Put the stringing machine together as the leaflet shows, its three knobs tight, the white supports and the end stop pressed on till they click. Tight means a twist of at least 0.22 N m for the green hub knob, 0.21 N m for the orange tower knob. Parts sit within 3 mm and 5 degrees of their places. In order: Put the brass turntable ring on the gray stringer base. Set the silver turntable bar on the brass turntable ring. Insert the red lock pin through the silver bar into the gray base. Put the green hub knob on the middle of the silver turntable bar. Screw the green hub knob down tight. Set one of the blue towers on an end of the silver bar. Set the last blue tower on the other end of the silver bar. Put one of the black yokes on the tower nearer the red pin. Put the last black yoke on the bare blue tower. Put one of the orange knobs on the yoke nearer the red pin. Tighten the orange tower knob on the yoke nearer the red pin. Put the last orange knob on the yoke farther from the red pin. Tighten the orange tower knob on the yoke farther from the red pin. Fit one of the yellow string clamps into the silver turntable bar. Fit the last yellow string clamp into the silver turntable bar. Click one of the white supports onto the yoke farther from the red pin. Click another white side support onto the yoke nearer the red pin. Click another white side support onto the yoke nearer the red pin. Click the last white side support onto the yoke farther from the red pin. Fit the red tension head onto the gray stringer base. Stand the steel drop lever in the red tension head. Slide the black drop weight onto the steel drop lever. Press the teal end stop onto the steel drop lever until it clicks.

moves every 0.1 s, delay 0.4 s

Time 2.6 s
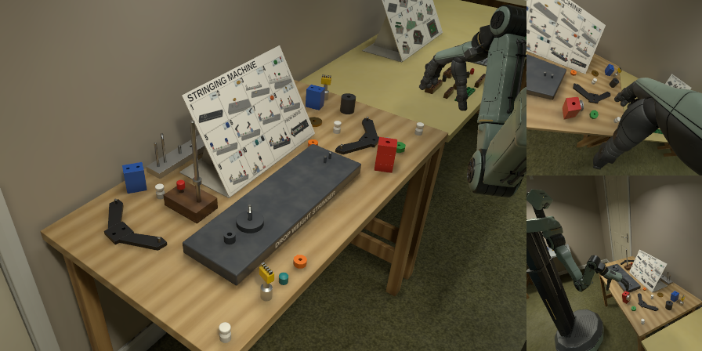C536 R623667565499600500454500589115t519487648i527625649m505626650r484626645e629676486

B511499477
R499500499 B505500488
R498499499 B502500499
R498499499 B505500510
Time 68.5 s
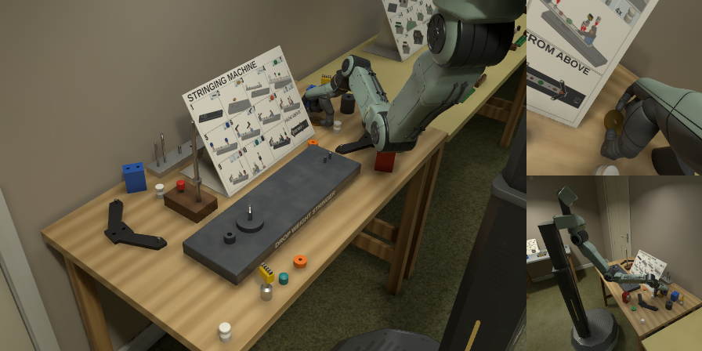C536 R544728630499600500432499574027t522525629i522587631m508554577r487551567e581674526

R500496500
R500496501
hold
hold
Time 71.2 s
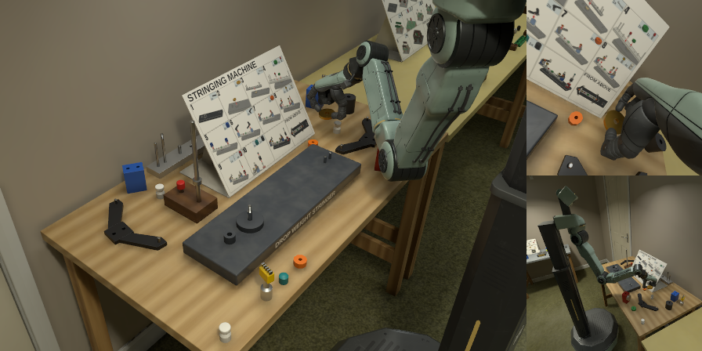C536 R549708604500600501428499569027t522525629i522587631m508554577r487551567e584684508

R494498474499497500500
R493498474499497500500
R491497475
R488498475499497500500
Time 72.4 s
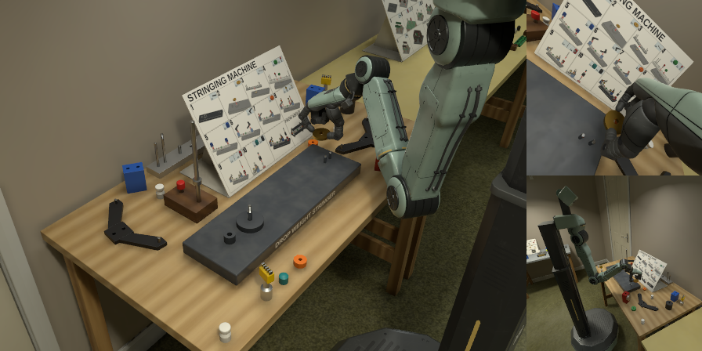C536 R540704568500600500420500560026t522525629i522587631m508554577r487551567e586691481

R486497476499497500500
R487498477499497500500
R487498476500497500500
R486498474500497501500i501491496m500500499
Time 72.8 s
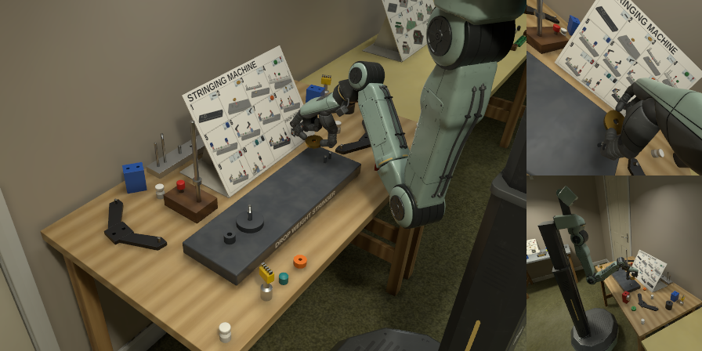C536 R535704559500600500417499556026t522525629i522587631m508554577r487551567e587691476

R486497474499497501500
R486497475499497500500
R486498475500497500500
R486500474500497501500
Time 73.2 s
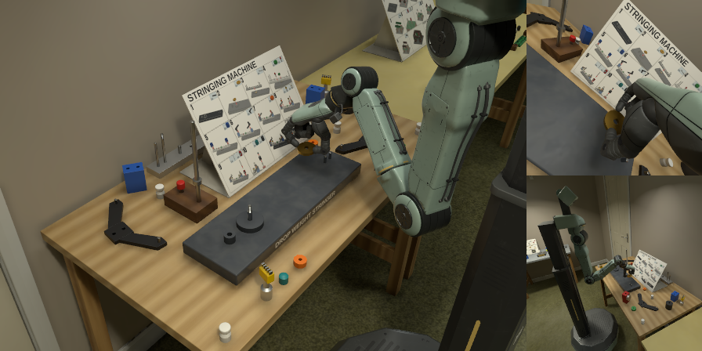C536 R529703548500600500415500553026t522525629i522587631m508554577r487551567e588691471

R485499474499497501500
R485498475499497500500
R485498475500496500500
R486498475500496500500
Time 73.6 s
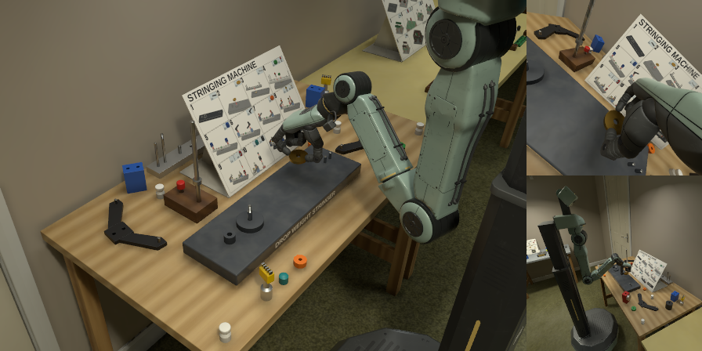C536 R522702537500600500413500549027t522524630i522586631m508554576r487551567e591691466

R486498475499497501500
R487499476499497501500
R487499477500497500500
R487498477500497500500
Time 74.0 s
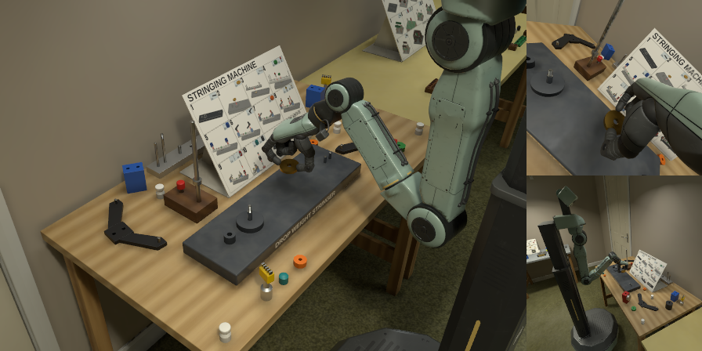C536 R516702525500600500411500545027t522524630i522586631m508554576r487551567e594691464

R489498480499497501500
R491499484499498501500
R494499490
R497499494500499500500
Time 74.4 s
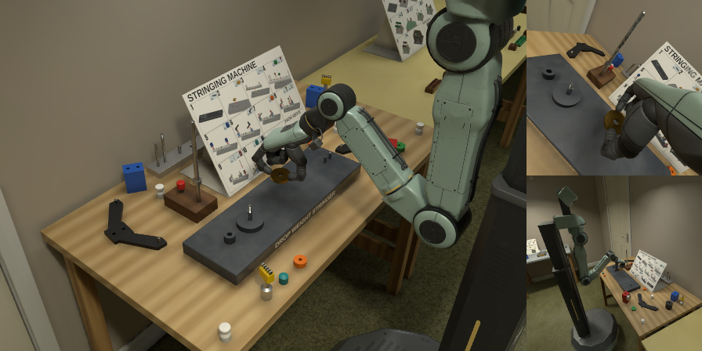C536 R509701513500600500408500540026t522524630i522586631m508554576r487551567e597691464

hold
hold
R500500500
hold
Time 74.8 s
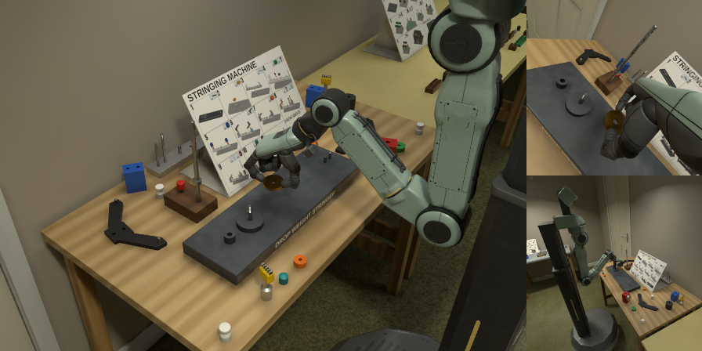C536 R506701507500600500408500538026t522524630i522586631m508554576r487551567e598691464

hold
R499499499499500500500
R498499497
R496499495499499500500
R494499492499498500500
R491499489498498500500
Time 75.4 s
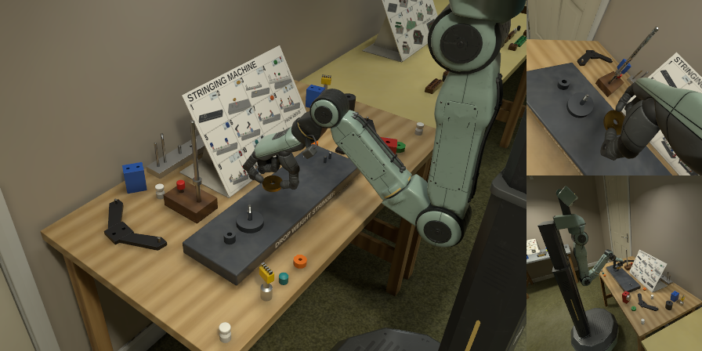C536 R506701507500600500407500537026t522524630i522586631m508554576r487551567e598691465

R489499488497498500500
R489500487497497500500
R489500487497497500500
R489499486496498500500
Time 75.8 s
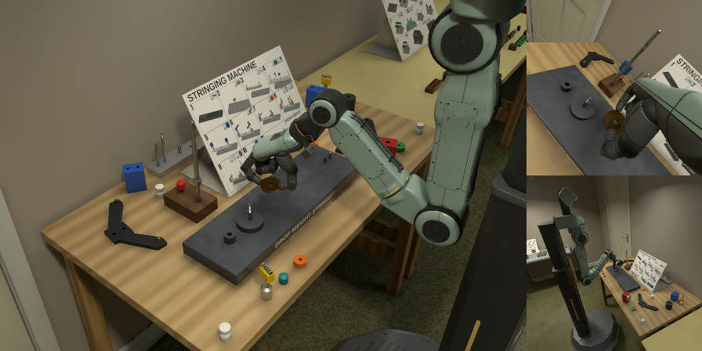C536 R504701504500600498407501536026t522524630i522586631m508554576r487551567e596691466

R489499485496498501500
R489500486498498501500
R490500487499498500500
R491501489499499500500
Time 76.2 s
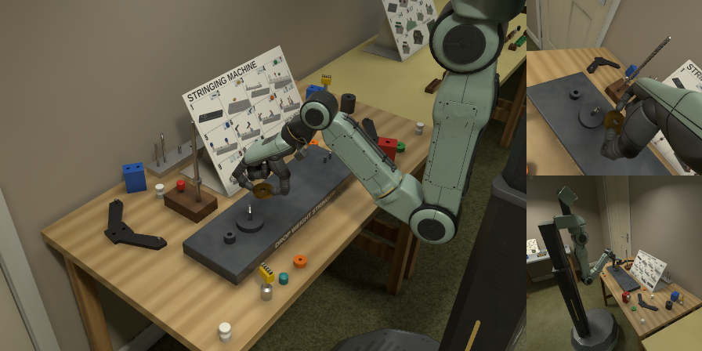C536 R499701498501600493405503532026t522524630i522586631m508554576r487551567e593691468

R493501492
R495501495
R497500497
hold
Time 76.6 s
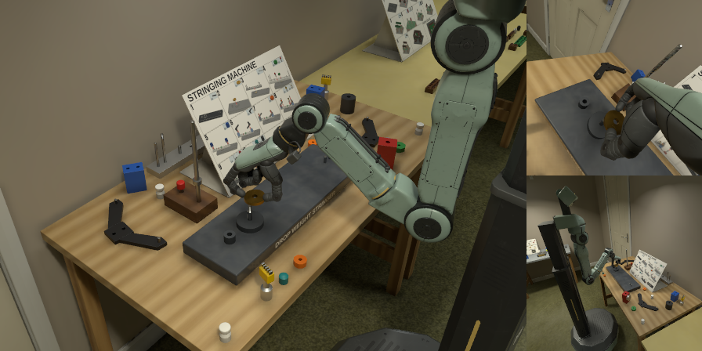C536 R494701492500600491404503529026t522524630i522586631m508554576r487551567e591691469

hold
hold
R501501500
R501502501
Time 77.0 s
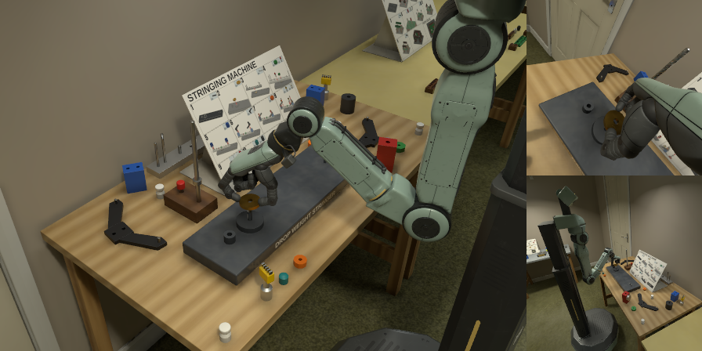C536 R492701490500600490404503529026t522524630i522586631m508554576r487551567e590691469

R501502501
R501502501
R500501501
hold
hold
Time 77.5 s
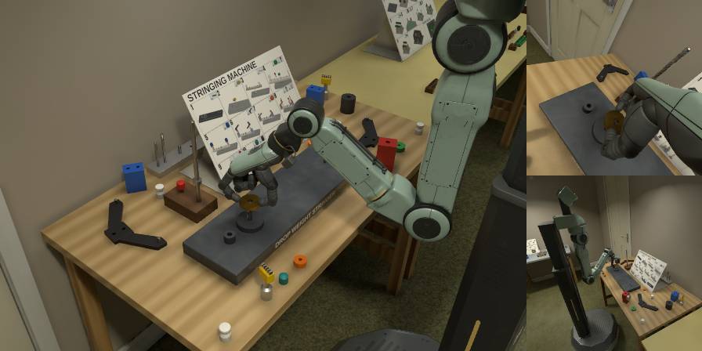C536 R492702490500600490404503529026t522524630i522586631m508554576r487551567e591691469

hold
R500500500
R500502500
R500503500
R500503500
R500503500
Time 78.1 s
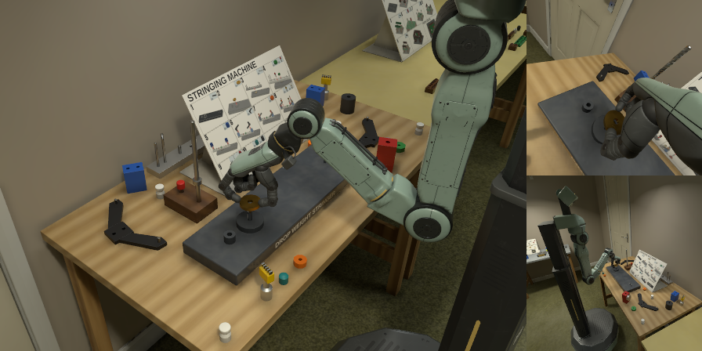C536 R492702490500600490404503529026t522524630i522586631m508554576r487551567e591691469

R500503500
R501503500
R501502500
R500502500
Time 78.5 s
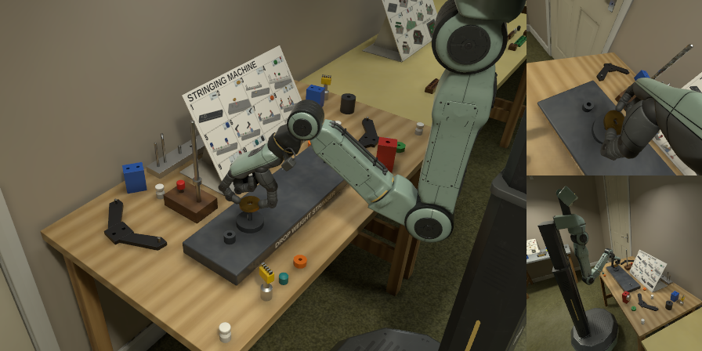C536 R492704490500600490404503529026t522524630i522586631m508554576r487551567e592691469

R499503500
R499503499
R500503499
R501503500
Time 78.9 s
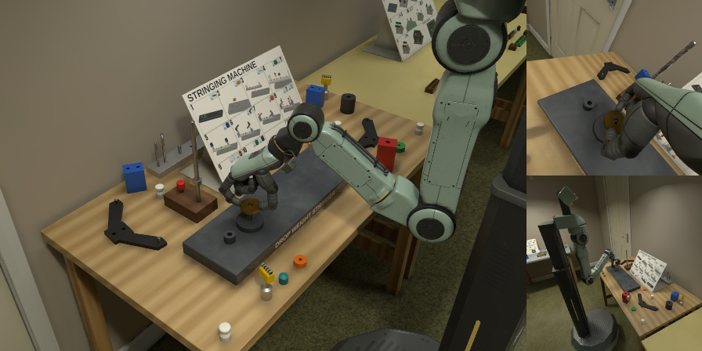C536 R492705490500600490404503529026t522524630i522586631m508554576r487551567e593691468

R501503501
R500502501
R500502500
R500503500
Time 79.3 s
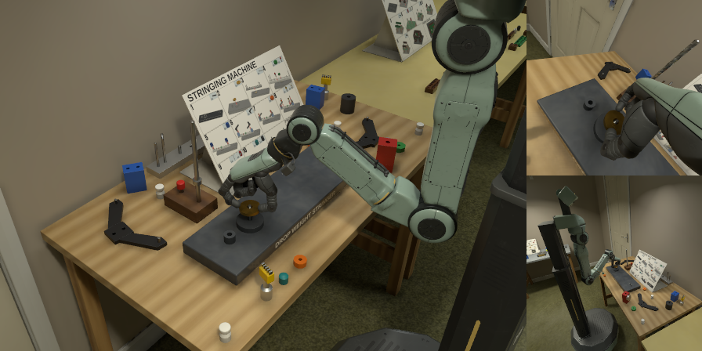C536 R492707490500600490404503529026t522524630i522586631m508554576r487551567e593691468

R500503500
R500499500
R501497500
hold
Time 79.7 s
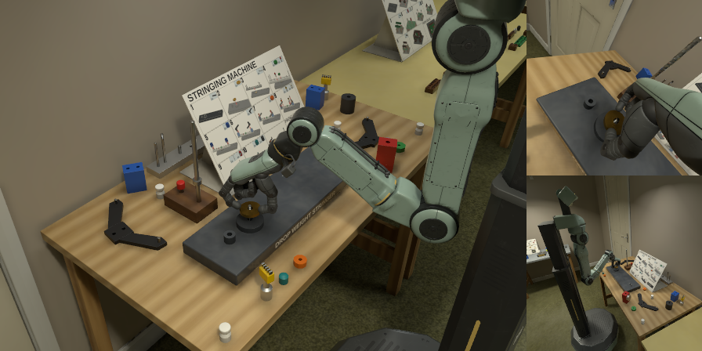C536 R492708490500600490404503529026t522524630i522586631m508554576r487551567e594691468

hold
hold
hold
hold
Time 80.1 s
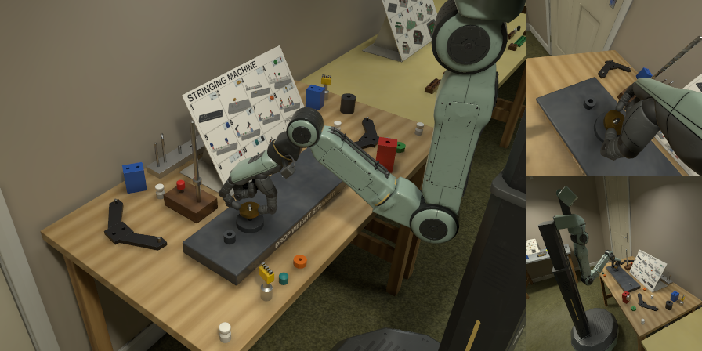C536 R492708490500600490404503529026t522525630i522586631m508554576r487551567e594691468

R500499499
hold
R500501499
R499503499
R500504500
R501504500
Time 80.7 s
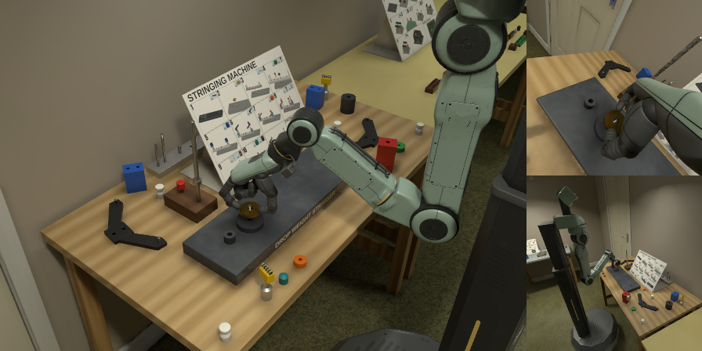C536 R492708490500600490404503529026t522524630i522586631m508554576r487551567e594691468

R501503500
R501503500
R501503500
R500504499
